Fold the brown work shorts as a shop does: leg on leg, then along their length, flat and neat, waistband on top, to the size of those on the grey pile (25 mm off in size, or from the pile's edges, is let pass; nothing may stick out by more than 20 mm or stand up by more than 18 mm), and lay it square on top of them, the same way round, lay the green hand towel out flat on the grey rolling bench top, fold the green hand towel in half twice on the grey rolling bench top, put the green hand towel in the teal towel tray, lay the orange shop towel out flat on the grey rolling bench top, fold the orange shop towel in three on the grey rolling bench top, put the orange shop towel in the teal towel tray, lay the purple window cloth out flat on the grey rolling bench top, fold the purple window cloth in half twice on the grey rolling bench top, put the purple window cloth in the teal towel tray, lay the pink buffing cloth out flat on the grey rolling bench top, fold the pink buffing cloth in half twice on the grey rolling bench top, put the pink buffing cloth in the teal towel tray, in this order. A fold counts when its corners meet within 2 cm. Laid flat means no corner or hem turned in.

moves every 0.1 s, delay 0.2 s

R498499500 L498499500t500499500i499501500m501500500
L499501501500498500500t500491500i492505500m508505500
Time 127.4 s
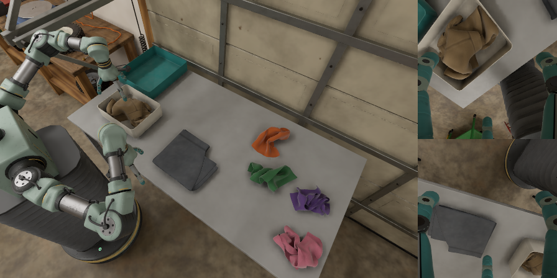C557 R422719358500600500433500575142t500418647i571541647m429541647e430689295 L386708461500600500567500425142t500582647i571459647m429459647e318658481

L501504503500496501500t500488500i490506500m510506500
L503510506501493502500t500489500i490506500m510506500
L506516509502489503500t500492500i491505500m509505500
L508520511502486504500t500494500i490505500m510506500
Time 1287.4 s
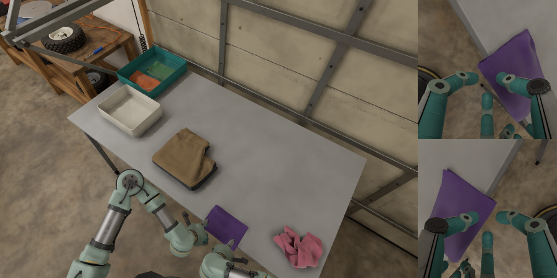C557 R522778290529587540449549429030t500477647i520512647m480512646e560694239 L495779310529587539551451571030t500523647i520488647m480488646e432697331

hold
hold
Lt500504499i498502500m502502500
Lt500508502
Lt500508502i498502501
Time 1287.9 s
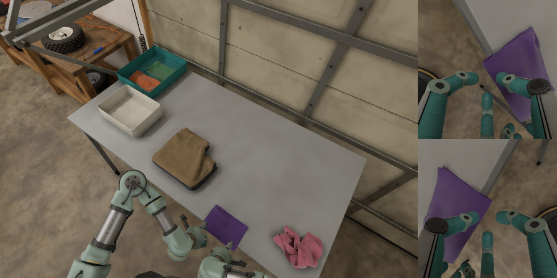C557 R521780289529587540449550430030t500477647i520512647m480512646e560695240 L494780309530587540550450571030t500524646i519488647m480488647e433698331

Lt500508502i497501501m503501501
Lt500509501i497501500m503501500
Lt500509501i496502499m503501500
Lt500509501m503502499
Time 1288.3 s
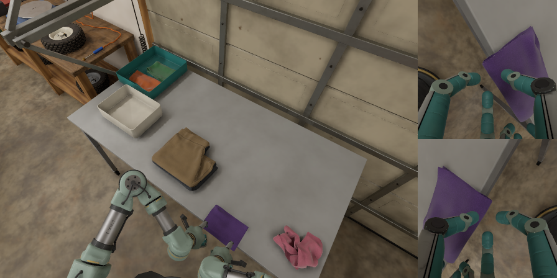C557 R521780289529587540449549430030t500477647i520512647m480512646e560695240 L494780309530587540550450571032t500533648i517490647m483490647e433698331

Lt500509501m503502500
Lt500509500
Lt500509500
Lt500509500
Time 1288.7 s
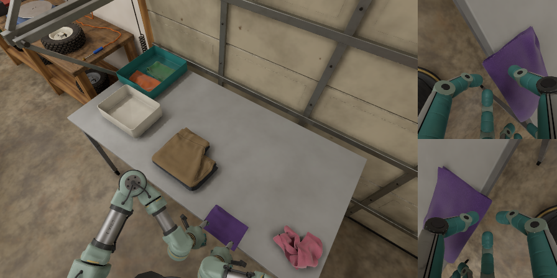C557 R521780289529587540449549430030t500477647i520512647m480512646e560695240 L494780309530587540550450571036t500546650i514492647m486492647e433698331

Lt500509500
Lt500509499
Rt500496499i498498500m502498500 Lt500509499
Rt500492502 Lt500509499
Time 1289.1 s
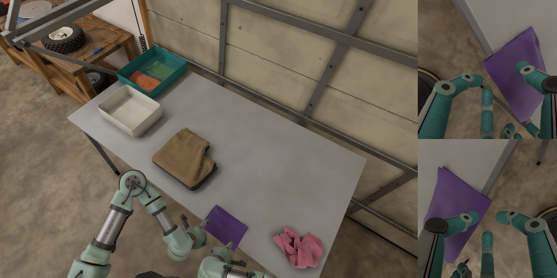C557 R521780289529587540449549430030t500477647i520512647m480512646e560695240 L494780309530587540550450571043t500557649i514492647m487492647e433698331

Rt500492502i497499501m502498501 Lt500508499
Rt500492502i497499501m503499501 Lt500507499
Rt500491501i497499500m503499500 Lt500506499
Rt500491501i496498499m504498499
